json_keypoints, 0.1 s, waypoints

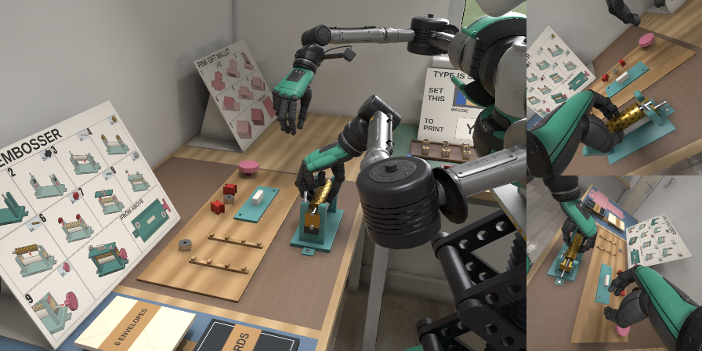R 490 -255 911, 0 0 -100, 50 87 0, 27, tips 15 26 124, 23 68 125, 7 68 125, -10 40 66, -22 39 59. L 427 -69 822, 0 0 -100, -98 22 0, 22, tips 15 -27 124, 23 -64 125, 6 -64 125, -10 -42 56, -22 -41 51. Base. Camera 459 859 1295, 9 -90 -42, -99 -10 1
{"right": {"points": [490.4, -255.6, 1031.1, 478.4, -275.9, 911.1, 502.1, -234.9, 911.1], "thumb": [14.8, 25.7, 124.2], "index": [23.4, 67.9, 125.2], "middle": [6.7, 68.0, 125.3], "ring": [-9.7, 39.9, 66.1], "little": [-21.6, 38.9, 59.2]}, "left": {"points": [426.7, -69.1, 942.0, 406.3, -64.3, 821.9, 447.8, -73.5, 822.0], "thumb": [14.8, -26.6, 123.9], "index": [23.4, -64.0, 125.1], "middle": [5.7, -64.2, 124.7], "ring": [-9.7, -42.2, 56.2], "little": [-21.7, -41.3, 50.7]}, "base": [0.0, 0.0, 0.000]}

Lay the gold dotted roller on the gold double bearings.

{"right": {"points": [519.6, -243.9, 1011.1, 507.0, -263.9, 890.9, 531.2, -221.0, 891.3], "thumb": [14.8, 24.7, 124.2], "index": [23.3, 68.5, 125.1], "middle": [6.6, 68.1, 125.3], "ring": [-9.7, 39.9, 65.6], "little": [-21.5, 38.9, 59.2]}, "left": {"points": [426.4, -69.4, 943.9, 413.4, -66.0, 823.9, 440.7, -71.8, 824.0], "thumb": [15.8, -34.6, 121.9], "index": [23.4, -60.0, 124.1], "middle": [5.7, -60.2, 123.7], "ring": [-9.7, -42.4, 56.0], "little": [-21.4, -41.4, 50.7]}, "base": [0.0, -0.3, 0.000]}
